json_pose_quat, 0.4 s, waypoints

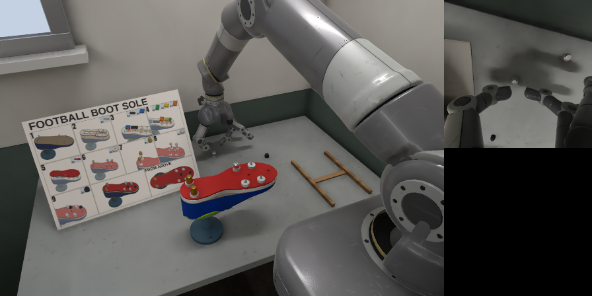R 734 54 39, 0 0 -100, 17 -99 0, 22, tips 0 -24 158, 30 124 157, 0 22 160, -30 124 157. Base. Camera -78 331 656, 76 -28 -59, -36 -93 -2
{"arm": {"position": [0.734, 0.054, 0.039], "rotation": [0.002, -0.997, -0.083, 0.001], "gripper": 0.022, "thumb": [0.000, -0.024, 0.158], "index": [0.030, 0.124, 0.157], "middle": [0.000, 0.022, 0.160], "ring": [-0.030, 0.124, 0.157]}, "base": [0.000, 0.000, 0.000]}

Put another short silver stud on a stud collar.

{"arm": {"position": [0.737, 0.060, 0.009], "gripper": 0.023}}
